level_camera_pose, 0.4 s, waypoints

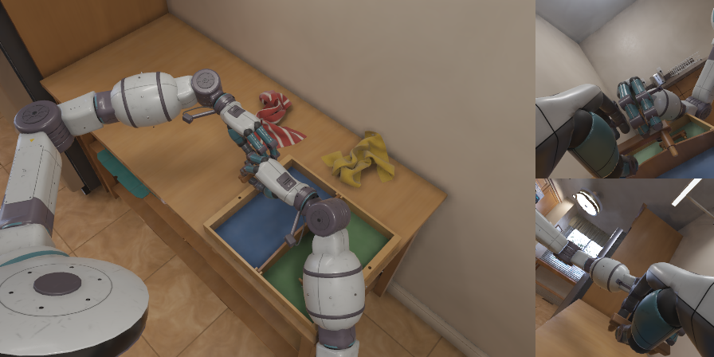R -56 919 675, -54 64 55, -46 -77 44, 10, tips 21 42 153, 28 72 155, 5 73 154. L -25 913 727, 46 76 -45, -54 65 54, 40, tips 21 -27 153, 30 -88 154, 5 -87 154. Base. Camera 1114, -1 81 59, 100 1 0
R486730419446564555454423544010t500500500i500500500m500500500 L494728432546576455446565554040t500500500i500500500m500500500 B500500500

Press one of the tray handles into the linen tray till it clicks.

R486730419446564555454423544000t504529489i500480492m501491496 L492725433546576455446565554040i500499500m500499500
